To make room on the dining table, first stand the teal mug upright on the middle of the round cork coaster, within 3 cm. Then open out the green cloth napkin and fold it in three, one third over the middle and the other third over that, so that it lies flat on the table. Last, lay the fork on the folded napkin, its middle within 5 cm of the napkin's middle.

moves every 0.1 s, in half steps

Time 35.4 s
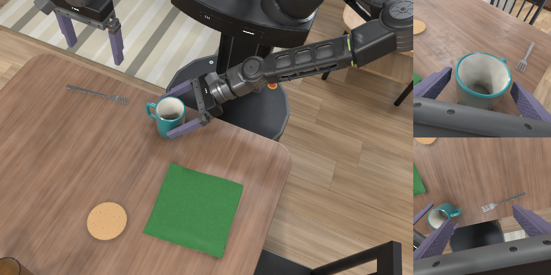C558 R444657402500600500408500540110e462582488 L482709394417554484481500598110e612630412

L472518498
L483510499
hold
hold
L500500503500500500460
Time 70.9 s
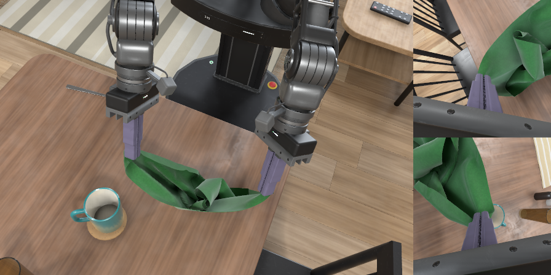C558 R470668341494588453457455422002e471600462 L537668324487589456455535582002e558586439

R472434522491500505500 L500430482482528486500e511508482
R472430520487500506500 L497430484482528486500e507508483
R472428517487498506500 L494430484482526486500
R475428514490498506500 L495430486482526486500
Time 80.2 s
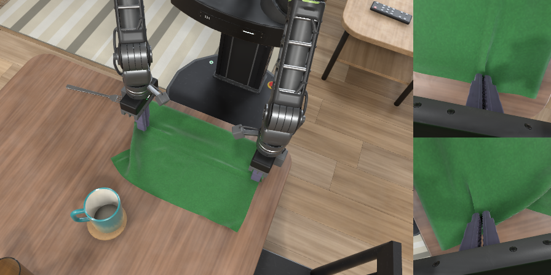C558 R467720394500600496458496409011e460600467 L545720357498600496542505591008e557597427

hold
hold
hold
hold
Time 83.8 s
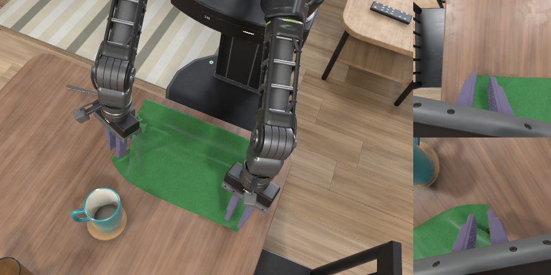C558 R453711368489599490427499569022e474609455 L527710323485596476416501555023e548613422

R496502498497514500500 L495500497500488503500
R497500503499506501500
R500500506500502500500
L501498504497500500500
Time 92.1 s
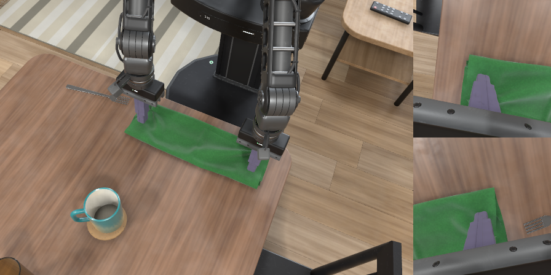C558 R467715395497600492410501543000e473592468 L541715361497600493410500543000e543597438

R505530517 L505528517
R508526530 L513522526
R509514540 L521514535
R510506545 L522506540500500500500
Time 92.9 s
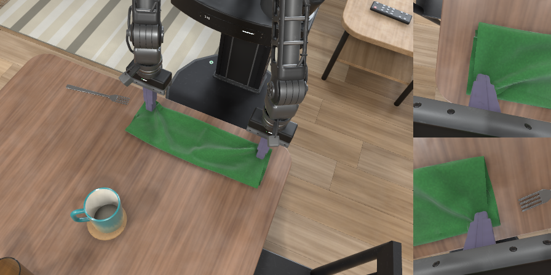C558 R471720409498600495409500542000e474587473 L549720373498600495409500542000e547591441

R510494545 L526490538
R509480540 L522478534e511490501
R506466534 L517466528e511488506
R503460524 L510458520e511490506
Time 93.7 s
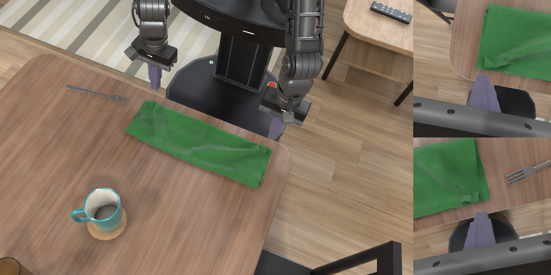C558 R474709421498600495409500542000e474579485 L555709382498600495409500542000e552582450

hold
R499502499 L496500501
R496508477506500498500 L481506488504500499500
R493514456509500495500 L465512472510500496500
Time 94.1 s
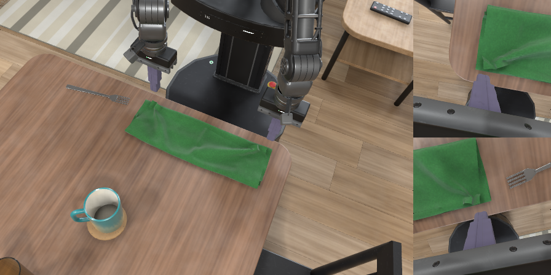C558 R474710418498600497409500542000e474580482 L554710381498600497409500542000e550583449

R494524454 L464522468
R496530466501500499500 L470530478501500499500
R501536489 L487534498
R504540507 L501538510
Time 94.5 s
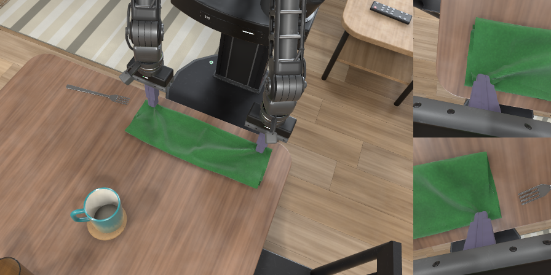C558 R473716410500600500409500542000e474587473 L548716376500600500409500542000e545591443

R503534513 L503532513
R502524511 L504522510
R498512510 L502512506
R494504508 L504504504
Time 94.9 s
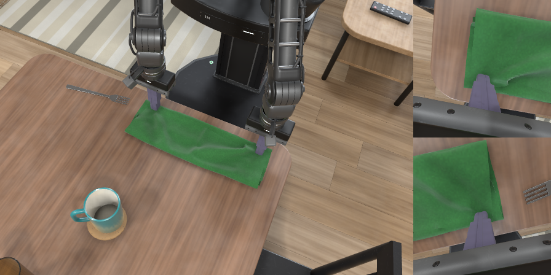C558 R474722412500600500409500542000e474589471 L549722377500600500409500542000e545592440

R490502509 L510502502e499520477
R488500511 L513498499e501518477
R491484511 L510484502
R495464507 L505464503
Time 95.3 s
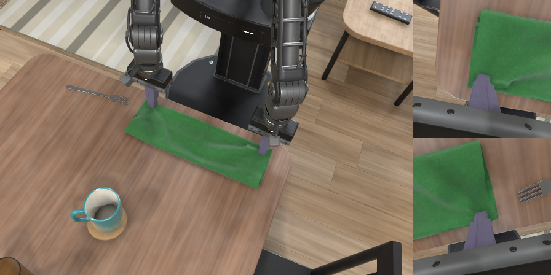C558 R472720413500600500409500542000e473588473 L551720377500600500409500542000e546591441

R500448506 L501446504
R500444506 L501440504
R498464504 L500462506
R499488501 L498488504
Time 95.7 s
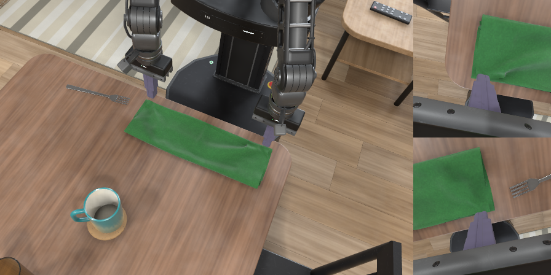C558 R472710414500600499409500542000e473583479 L551710377500600500409500542000e548586446

R499500501
hold
R498500504500500500536 L501496504500500500540
R494490505500494500500 L507478505500500500540
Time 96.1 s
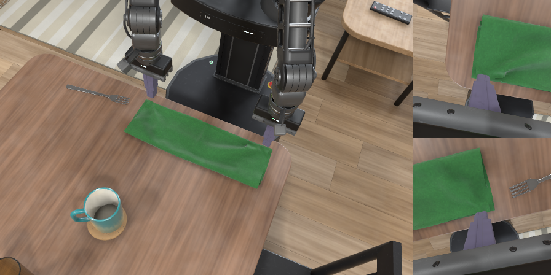C558 R472709414500600500409500542000e473583479 L551710377500600500409500542000e548586446

R487482506500488500500 L514456506499500499540
R477486507500478500500 L531440510499500499540e520488504
R471496510500468500500 L546430513500500500540e529482506
R468504509500466500500 L552426513500500500540e537480505
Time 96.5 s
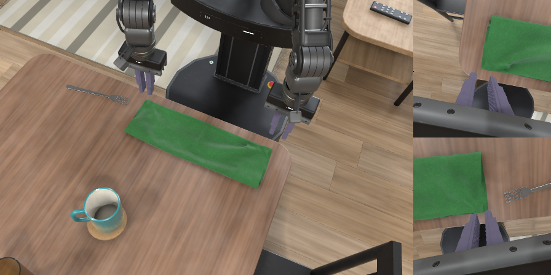C558 R468707415500600500404500526017e470582482 L558697378500600500409500542027e554580452

R468504509499466501500 L554426513500500500540e537482505
R468504509499466501500 L553430514501500499540
R468504509500464500500 L547434514500500497532
R465506509500464500500 L538448512
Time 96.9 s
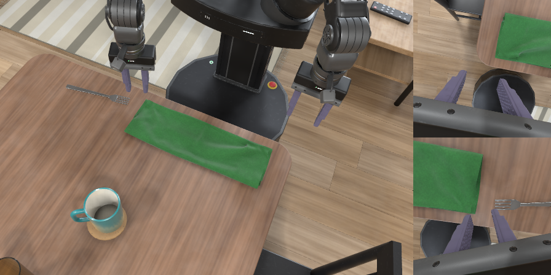C558 R461707416500600500400500499036e465583483 L570681381499600500409500542063e563573460

R467506511499466499500 L525464510
R468504509500466500500 L514480506
R468504509500466500500
R468506509500466500500
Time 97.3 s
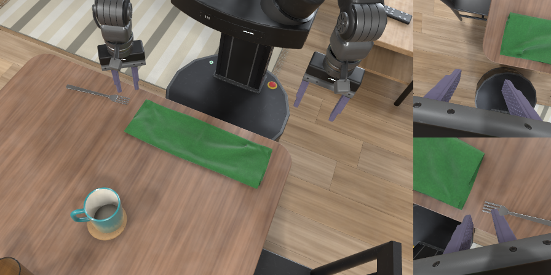C558 R455708418500600500403500476036e461584485 L574677381500600500409500542077e565572462

R467504511500464500500
R467504511500464500500
R468504509500466500500
R470504508500466500500
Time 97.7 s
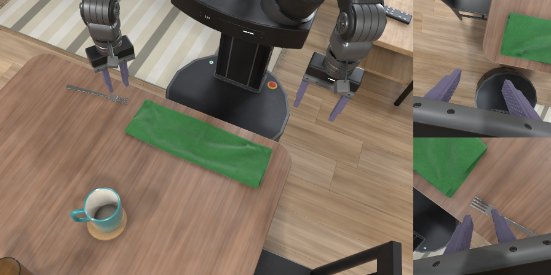C558 R447709419500600500415501447036e456586486 L574677381500600500409500542077e565572462

R467506508499466501500
R467506511499464499500
R467504511499464499500
R468504509500466500500
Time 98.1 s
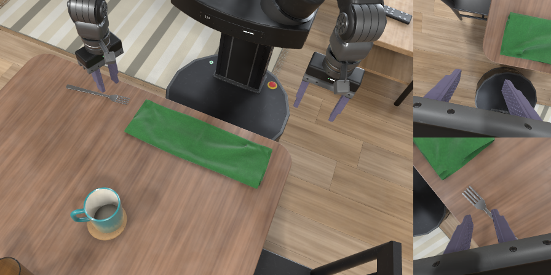C558 R440710421501600500433501426036e452588488 L574677381500600500409500542077e565572462

R468504509500466500500
R468506509500464500500
R468506509499466501500
R468504509499468501500
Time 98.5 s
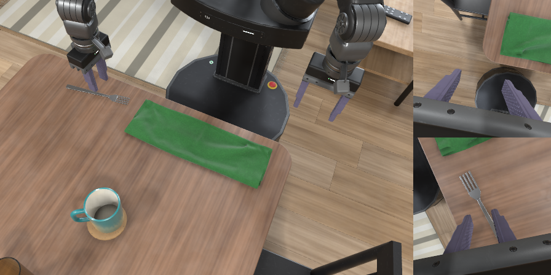C558 R434710422501600500452501412036e449589490 L574677381500600500409500542077e565572462

R471504510500468500500
R475506508500474500500
R484504506500482500500
R493502504
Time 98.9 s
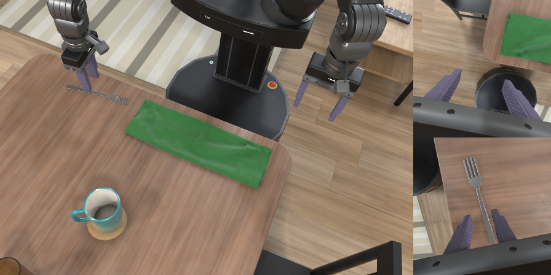C558 R428711423500600500473500404036e446591491 L574677381500600500409500542077e565572462

hold
hold
R499518501
R499536499
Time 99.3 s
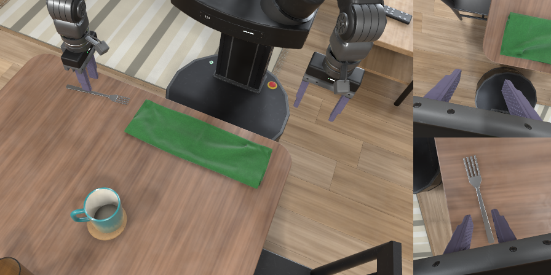C558 R427712423500600501474501403036e446592490 L574677381500600500409500542077e565572462

R499542499500498500500
R499538499
R499532501
R499524501
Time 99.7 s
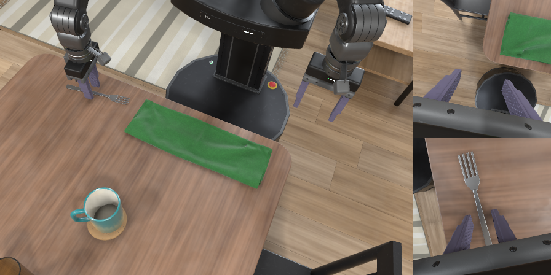C558 R427721422500600501475501403036e444596486 L574677381500600500409500542077e565572462

R500514503
hold
hold
R498502504499500499464
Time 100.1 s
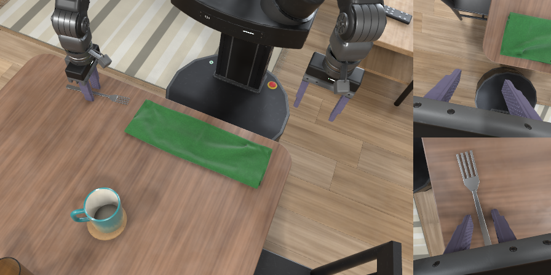C558 R427722422500600501475501403036e444597485 L574677381500600500409500542077e565572462

hold
hold
hold
R500502503
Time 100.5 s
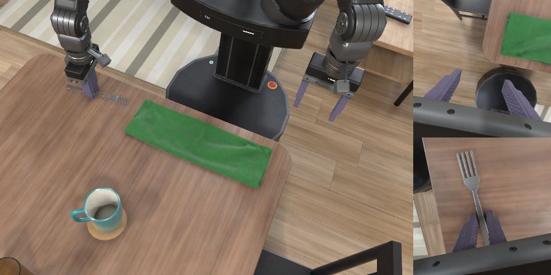C558 R427722422501600500475500403019e443597486 L574677381500600500409500542077e565572462

hold
hold
hold
R500500503
R500484503
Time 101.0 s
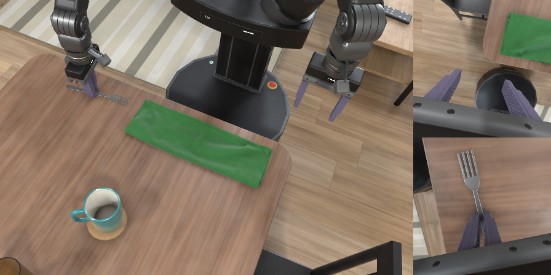C558 R427722423501600500475500403009e444597486 L574677381500600500409500542077e565572462

R501466501
R509456498
R516454494
R519464494
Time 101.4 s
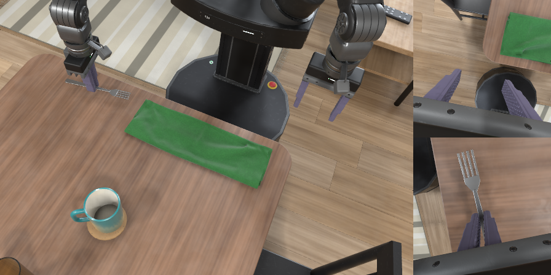C558 R429713421501600500475500403009e446592489 L574677381500600500409500542077e565572462

R516478494
R509492498
R501498501
hold
hold
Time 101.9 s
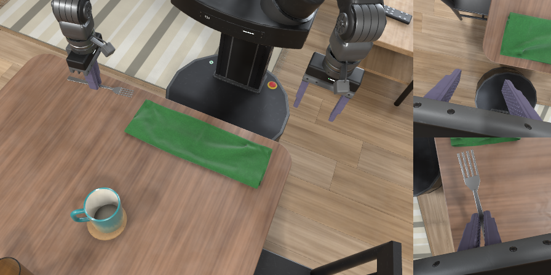C558 R432710420501600500475500403009e447591489 L574677381500600500409500542077e565572462

R525502492500502500500
R552500478500504500500
R574500466500504500500
R587502460500504500500
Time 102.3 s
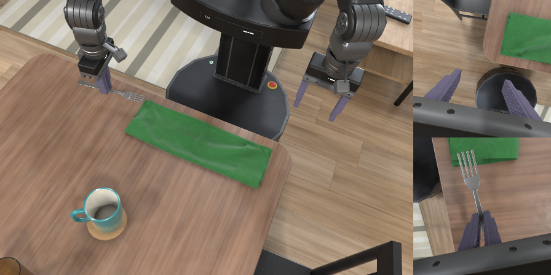C558 R442710415501600500472501404009e451591486 L574677381500600500409500542077e565572462

R593502457500506500500
R592500456500506500500
R592500459499506499500
R592500459499506499500
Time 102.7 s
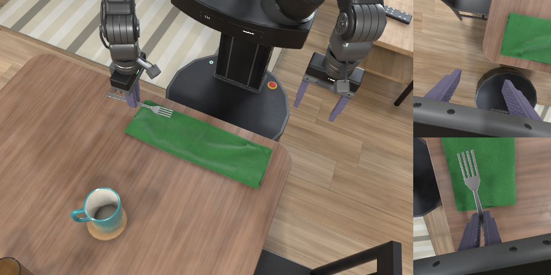C558 R463710405500600501468501405009e458592477 L574677381500600500409500542077e565572462

R593500457499506499500
R592500456497506500500
R592502459499506501500
R592502459500506500500
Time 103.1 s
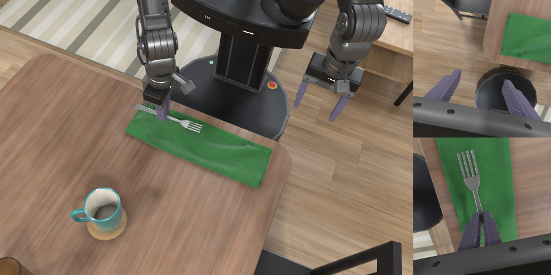C558 R484710395500600500463500407009e468595468 L574677381500600500409500542077e565572462

R593502457499506499500
R586508461499506499500
R558532475
R528554489
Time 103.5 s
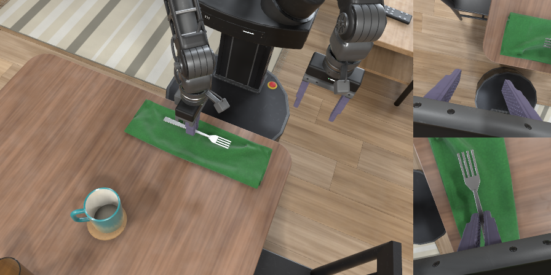C558 R502713386500600501460501408009e479602459 L574677381500600500409500542077e565572462

R507550499
R498534504499500499517
R497516505
R498504504499500501500
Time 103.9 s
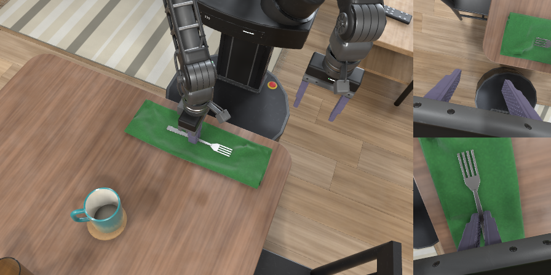C558 R503721385501600501460501408009e479606456 L574677381500600500409500542077e565572462

hold
hold
hold
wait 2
R498476504
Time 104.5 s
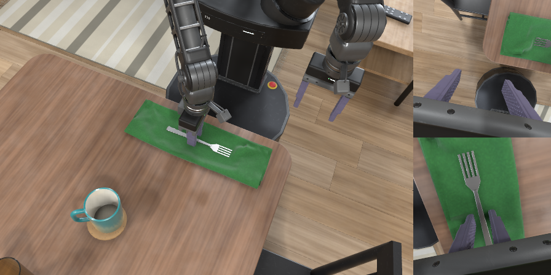C558 R503721385500600500460500408026e480605456 L574677381500600500409500542077e565572462

R498448507
R499426520
R498414534
R497414548
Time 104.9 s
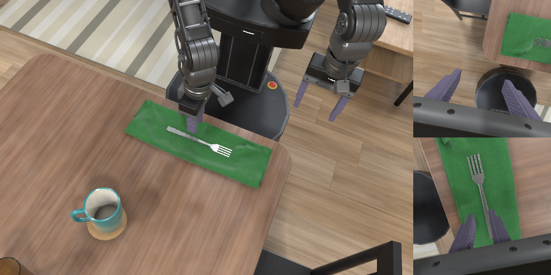C558 R503705389500600500460500408026e478596463 L574677381500600500409500542077e565572462

R495420558
R493426562
R495432558
R497448548
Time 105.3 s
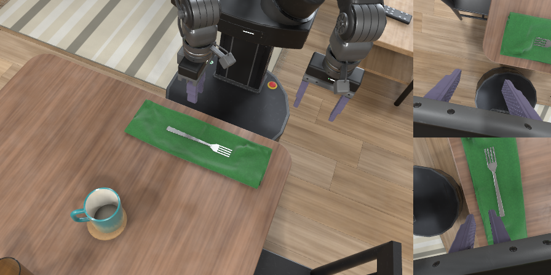C558 R502688401500600499460499408026e475583477 L574677381500600500409500542077e565572462

R498464534
R497482518
hold
R498502504
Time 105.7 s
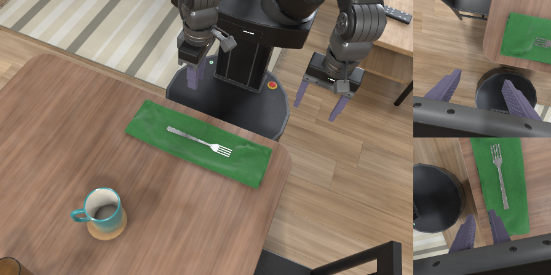C558 R502683405500600500460500408026e474581482 L574677381500600500409500542077e565572462

hold
R498500504
hold
hold
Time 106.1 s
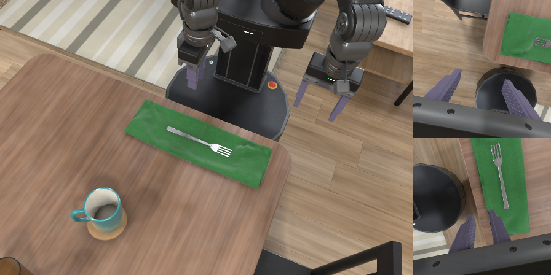C558 R502683405500600500460500408026e474581482 L574677381500600500409500542077e565572462

hold
hold
hold
hold
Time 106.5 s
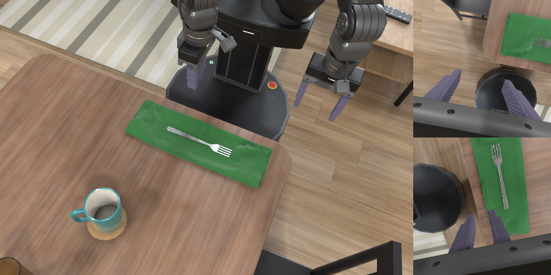C558 R502683405500600500460500408026e474581482 L574677381500600500409500542077e565572462

done
